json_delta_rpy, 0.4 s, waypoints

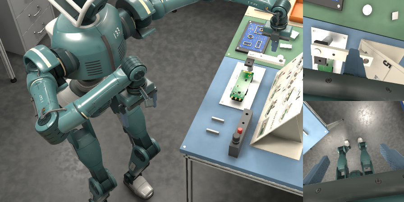R 408 -85 1193, 0 0 -100, 0 -100 0, 110. L 400 650 989, -1 -1 -100, 91 41 -1, 0. Base. Camera 1255 -684 2427, -52 40 -75, 66 74 -6

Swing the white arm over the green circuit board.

{"right": {"position": {"x": -0.1, "y": 0.0, "z": 0.1}}, "left": {"position": {"x": 4.9, "y": -3.0, "z": -33.4}, "rotation": {"roll": 0.4, "pitch": 0.1, "yaw": 0.0}, "grip": 0.01}, "base": {"forward": -0.1, "left": 0.1, "turn_left": 0.0}}
